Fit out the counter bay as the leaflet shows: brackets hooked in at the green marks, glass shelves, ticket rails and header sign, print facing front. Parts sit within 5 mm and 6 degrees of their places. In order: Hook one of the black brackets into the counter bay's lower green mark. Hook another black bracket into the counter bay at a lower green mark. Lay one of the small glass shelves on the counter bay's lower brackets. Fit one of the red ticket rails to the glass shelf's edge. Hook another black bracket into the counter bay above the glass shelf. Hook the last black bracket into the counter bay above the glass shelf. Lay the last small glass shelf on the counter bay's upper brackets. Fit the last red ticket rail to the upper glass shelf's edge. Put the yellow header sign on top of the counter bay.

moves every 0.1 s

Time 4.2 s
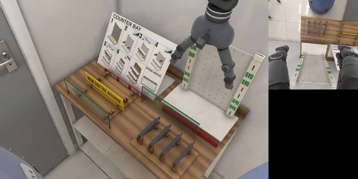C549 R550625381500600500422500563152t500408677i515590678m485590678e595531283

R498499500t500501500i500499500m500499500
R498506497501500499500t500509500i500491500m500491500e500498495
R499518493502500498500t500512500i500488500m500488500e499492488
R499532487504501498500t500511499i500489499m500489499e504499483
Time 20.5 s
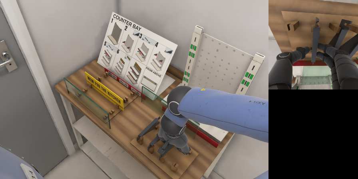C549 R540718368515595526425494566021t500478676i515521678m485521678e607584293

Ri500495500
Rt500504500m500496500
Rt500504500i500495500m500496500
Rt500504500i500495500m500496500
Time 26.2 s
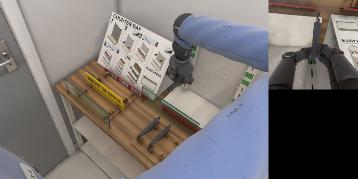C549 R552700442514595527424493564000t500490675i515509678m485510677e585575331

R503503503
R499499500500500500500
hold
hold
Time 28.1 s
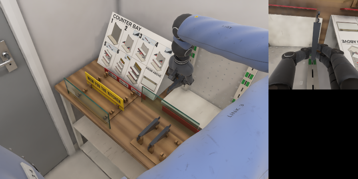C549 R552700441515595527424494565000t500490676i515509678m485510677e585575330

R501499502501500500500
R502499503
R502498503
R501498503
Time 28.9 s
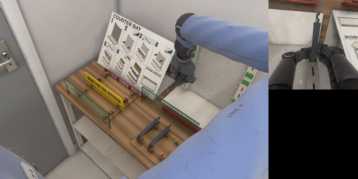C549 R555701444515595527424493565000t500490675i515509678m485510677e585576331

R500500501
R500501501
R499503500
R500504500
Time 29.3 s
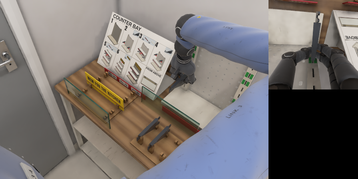C549 R555702444514595527424493565000t500490676i515509678m485510677e585577331

R500504500
R499502501e498501503
R499502501
R500502501
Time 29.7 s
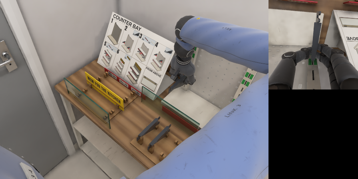C549 R554703444514595528424493565000t500490675i515509678m485510677e585577331

hold
hold
R499499500
hold
hold
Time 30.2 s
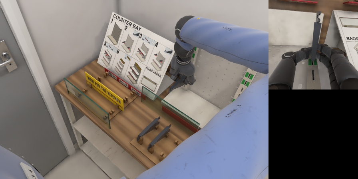C549 R554703444514595527424493565000t500490675i515509678m485510677e585577331

hold
R499498500
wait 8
Rt500510495i500490496m500491496
Rt500501500i500499500m500499500
Rt500499500i500501500m500501500
Rt500498500i500503500m500503500
Rt500497499i500503499m500504499
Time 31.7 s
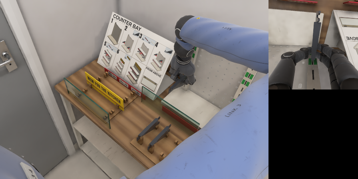C549 R554703444515595528424493565002t500487676i515512678m485512678e585576331

Rt500494500i500507500m500506500
Rt500493500
Rt500495501m500504501
hold
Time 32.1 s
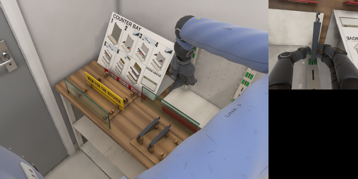C549 R554703444515595528424493565015t500480676i515518678m485518678e585576331

hold
R499494499
R499484497
R497475495499498500500
R494473492498493500500
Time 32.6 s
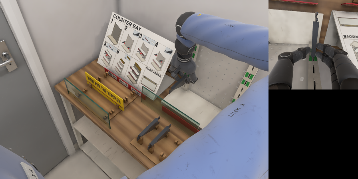C549 R554698443514595527423493564016t500480676i515518678m485518678e586573330

R492477490498488499500
R492484488497484499500e502485493
R492489487495482499500
R493489486495481499500
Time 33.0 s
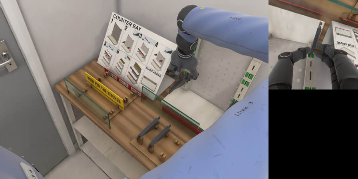C549 R552691438510596526411497546016t500480676i515518678m485518678e587566326

R492490485495481499500
R492490485496481499500
R491491486496480499500
R490492485495480499500e499488496
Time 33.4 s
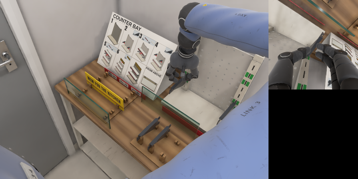C549 R549687432505597522402501520016t500480676i515518678m485518678e588561322

R490491486495481499500e497486498
R491492486495481499500
R492494485495481499500
R491495485495481499500
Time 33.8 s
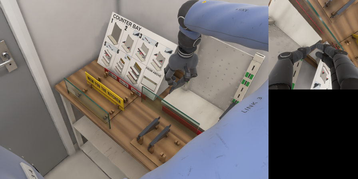C549 R546685425501599517400503491016t500480676i515518678m485518678e587555321

R491497486496481499500
R491499486496481499500
R491500486495481498500e494492505
R491501485495480498500e493491506
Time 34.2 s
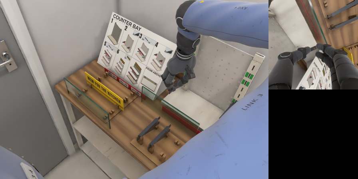C549 R543684420499599512406503467016t500480676i515518678m485518678e586552321

R490501486495481499500e494492505
R491502485495481499500
R491501486496481499500
R490501486496482499500
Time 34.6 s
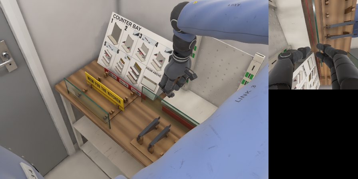C549 R539686413499600505421502439016t500480676i515518678m485518678e583548323

R491504487496484499500
R493512491497487499500
R495518494498492499500
R497518496499496500500e498510508
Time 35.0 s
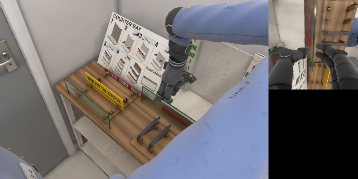C549 R537690409500600500434500425016t500480676i515518678m485518678e581549326

R499512498e499507505
R499505499500500500500e500505503
R498500500e500504502
Re500503501
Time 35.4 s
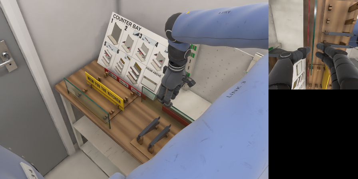C549 R537694408500600500435500424016t500480676i515518678m485518678e581550327

hold
R499503500
R499511500
R499519501
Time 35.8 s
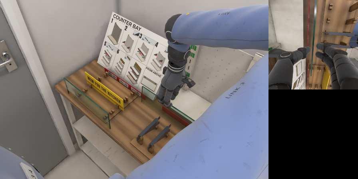C549 R537696408500600500435500424016t500480676i515518678m485518678e581551327

R499523501
R499521501
R499515500
R499509499
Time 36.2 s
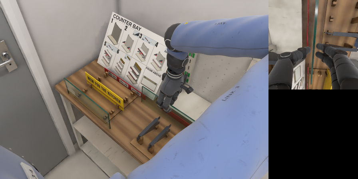C549 R537705409500600500435500424016t500480676i515518678m485518678e581558330

hold
hold
hold
R499499500t500505500i500494500m500495500
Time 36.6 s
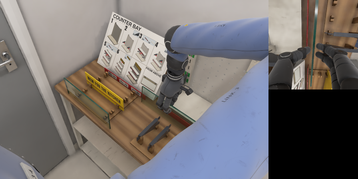C549 R537706408500600500435500424016t500480676i515518678m485518678e582559330

hold
Rt500505500i500494500m500495500
Rt500505500i500494500m500494500
Rt500505500i500494500m500494500
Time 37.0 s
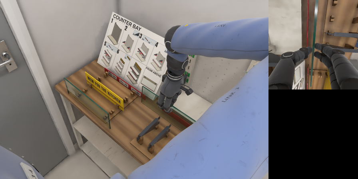C549 R537706408500600500435500424003t500486677i515512679m485512679e582559330

Rt500499500i500499500m500494500
R499499500t500507497i500494497m500495497
Rt500515492i500488494m500490494
Rt500523488i500484492m500486492
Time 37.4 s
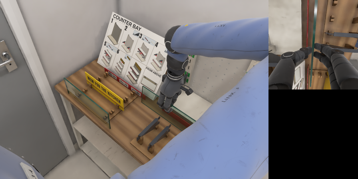C549 R537706408500600500435500424001t500487676i515510678m485510678e582559330

Rt500521489
R499492500
R500480500t500520490
R499467500501500499500m500485493e498478493
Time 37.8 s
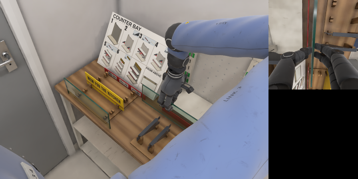C549 R537702409500600500435500424000t500487676i515510678m485510678e582557329

R497457497502501498500
R496454492504500495500
R499454485508500491500
R501455481512500489500e503465471
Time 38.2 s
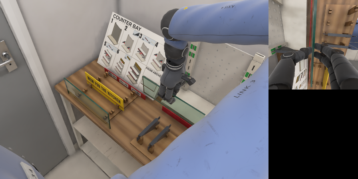C549 R537684405509599510435513425000t500488676i515510678m485510678e582544322

R502458478514500488500e502466470
R504463481514500487500e499470476
R509468487514500487500e497477482
R515475495514500487500e498485487
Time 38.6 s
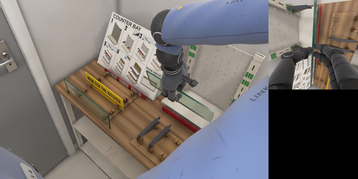C549 R541670398526592530440540431000t500487676i515510678m485510678e582530311

R521482500514500487500e500493491
R525489504514500486500e502500497
R529493509514500486500e511517497
R532498514514500487500e518532497
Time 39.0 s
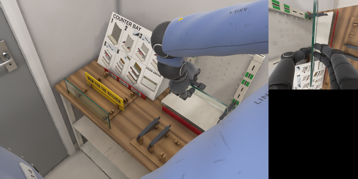C549 R553666402541578548449563441000t500487676i515510678m485510678e584530308

R535503517513500488500e526546493
R533506518511500490500e525548493
R526510518507501493500
R518511517504500496500
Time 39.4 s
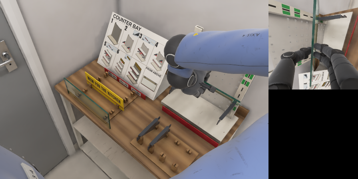C549 R567670410550566556456575450001t500487676i515510678m485510678e592546306

R510510515
R505508509
R501503504
hold
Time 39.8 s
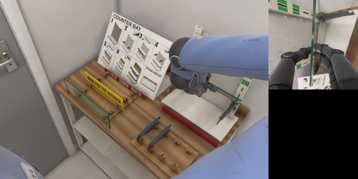C549 R569673414550565557457576451001t500487676i515510678m485510677e594550307

hold
hold
R499498500
R500500502
R500501503
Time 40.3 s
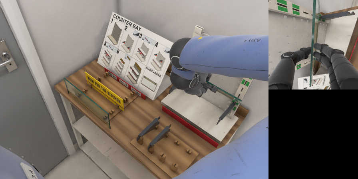C549 R569673414550565557457576451001t500487676i515510678m485510677e594551307

R501502503
R501501503
R500501503
R500501503
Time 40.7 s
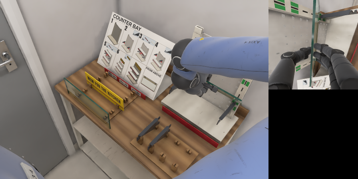C549 R570675416550565557457576451001t500487676i515510678m485510677e594553307

R500502503
R501503502
R501503501501500500500
R501502501
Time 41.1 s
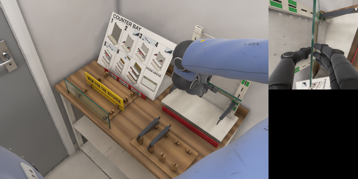C549 R571678417550565557457576451001t500487676i515510678m485510678e595555308

R500501501
R500501502501500499500
R500501503
R498497500
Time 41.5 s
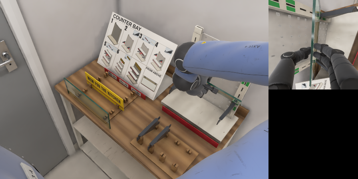C549 R572679417550565557457576451001t500487676i515510678m485510677e595556308

R498497499
hold
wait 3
Rt500520490i500485494m500486494
R499499500500500500500t500510496i500493498m500493498
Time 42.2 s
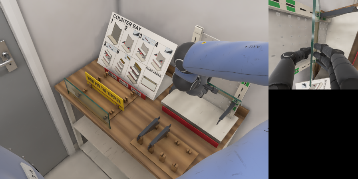C549 R572679417550565557457576451001t500487676i515510678m485510677e595556308

Rt500499500i500500501m500500501
Rt500498500i500502500m500502500
R499499500t500498499i500503499m500503499
Rt500497499i500504499m500504499
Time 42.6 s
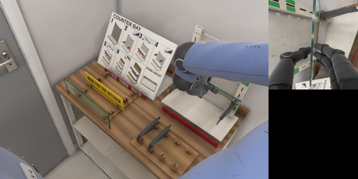C549 R572679417550565557457576451006t500485676i515513678m485513678e596556307

Rt500492500i500510500m500509500
Rt500484501i500517500m500517500
Rt500478501i500525500m500521500
Rt500474500i500533498m500528499
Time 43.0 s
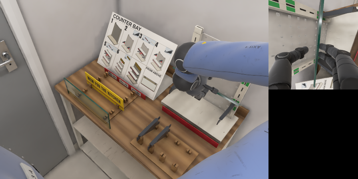C549 R572679417550565557457576451038t500469677i515530678m485530678e596556307

Rt500479500i500533497m500533497
Ri500525496m500529496
Ri500508500m500518497
Ri500498501m500507499
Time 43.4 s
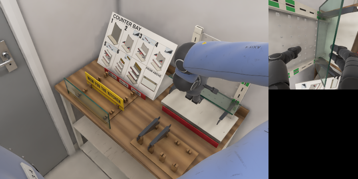C549 R572679417550565557457576451094t500449677i515565675m485566675e596556307

Ri500491502m500499500
Ri500489502m500487503
Ri500487502m500484504
Ri500487502m500486503
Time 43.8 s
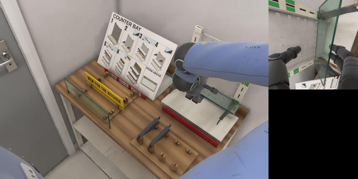C549 R572679417550565558457576451088t500449677i515558677m485559677e596556307

Ri500488501m500490502
Ri500490500m500492500
Rm500494500
R499500500499500501500i500493500m500495500
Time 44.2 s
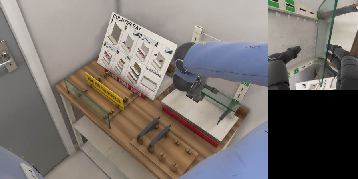C549 R572679417550565557457576451080t500448677i515550678m485551678e596556307

R499503500497500502500i500495500m500496500
R499508500495500504500
R499513501493500507500m500498500
R499517501491500508500i500497500
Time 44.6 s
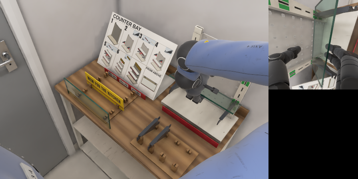C549 R572683417546572553452570446078t500448677i515548678m485549678e596558307

R499519500490500509500i500498499
R500519501491500509500m500499499
R501518501492500508500i500499499e502509501
R501515501493500506500m500500499
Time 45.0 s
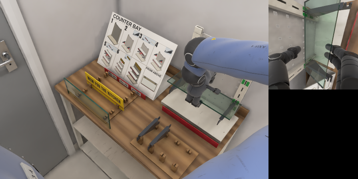C549 R572692417537583542445556438078t500448677i515549678m485549678e597561308

R500511501495500505500i500499500
R499507501497500503500i500499500
R499504500m500499501
R498503500i500500501
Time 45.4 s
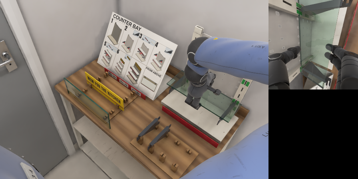C549 R573696417533586538443551436079t500448677i515549678m485550678e597563309

R498503500m500499501
R496500498
R493497494i500501500m500501500
R490491490
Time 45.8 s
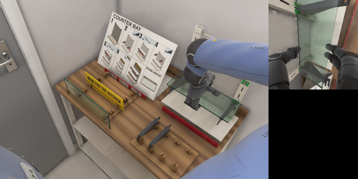C549 R571697416533586538442551436079t500448677i515550678m485549678e597564309

R487487488
R488482490498500501500
R491479494496500503500e498485496
R495479498495500504500
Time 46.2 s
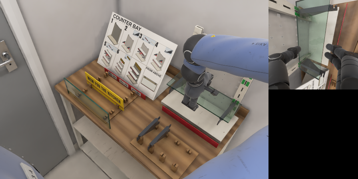C549 R567690412531588536442548435080t500448677i515550678m485550678e597559307

R498482500495500504500
R499489500497500503500
hold
hold
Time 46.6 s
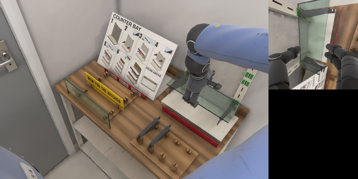C549 R567686412528590533440543433080t500448677i515550678m485550678e596555305

R497498499499500500500i500499500m500499500
R491499490498500501500t500509500i500491500m500491500
R484503479497500502500t500512500i500488500m500488500
R480514469496500503500t500512500i500488500m500488500e505507493
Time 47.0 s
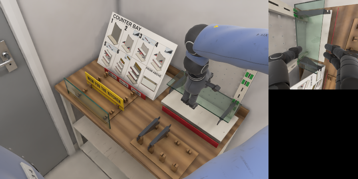C549 R564687408526592530439540431066t500455677i515544678m485544678e597555304

R478527465495500504500t500512500i500488500m500488500e507514494
R478538468495500504500t500513500i500487500m500487500e506524501
R481543474496500503500t500513500i500487500m500487500e505528505
R488540484497500502500t500512500i500487500m500487500e505527504
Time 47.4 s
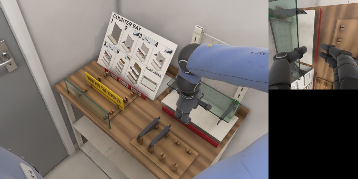C549 R556701394522594525438533429036t500470677i515529678m485529678e599563305

R497532494498500502500t500506498i500495499m500495499e504525503
R502522500t500504500i500497500m500497500e503518501
R504514502t500506498i500496498m500496498
R502506502t500512496i500491497m500491497
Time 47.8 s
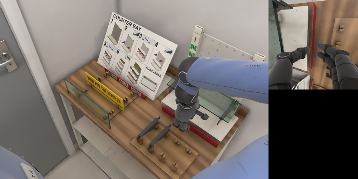C549 R556712393520595523437530429021t500478676i515522678m485522678e599570306

Rt500501500i500498500m500498500
Rt500503500i500497500m500497500
Rt500494503i500503502m500503502
R499500500
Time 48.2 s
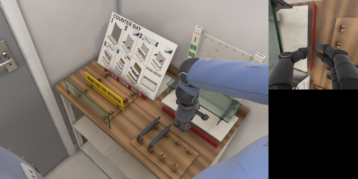C549 R557713393520595523437530429012t500483675i515518677m485518677e599571306

R501508503
R503516505t500498500
R505521506500499499500
R506521506
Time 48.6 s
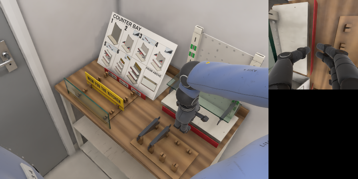C549 R558719395520595523437531428019t500479677i515520678m485520678e599575308

R503517505
R502511504501500500500
R500505501
hold
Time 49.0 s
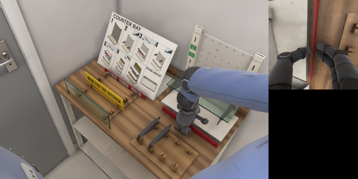C549 R560725397520595523438531428019t500478676i515520678m485520678e599580309

hold
Rt500504500i500496500m500496500
Rt500505500i500495500m500495500
Ri500495500m500495500
